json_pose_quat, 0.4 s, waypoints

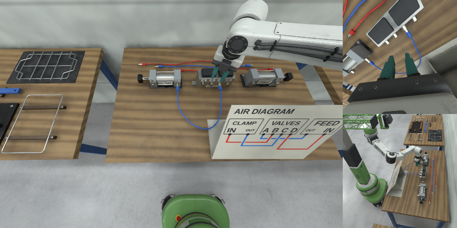R 845 -9 1027, -1 1 -100, -45 -89 0, 30. Base. Head 0 69. Camera 498 195 1469, 36 0 -93, 0 -100 0
{"arm": {"position": [0.845, -0.009, 1.027], "rotation": [0.002, -0.973, 0.231, 0.006], "gripper": 0.030}, "base": [0.000, 0.000, 0.000], "head": [0.000, 1.201]}

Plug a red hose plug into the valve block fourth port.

{"arm": {"position": [0.843, 0.004, 1.031], "rotation": [0.002, -0.966, 0.260, 0.006]}}
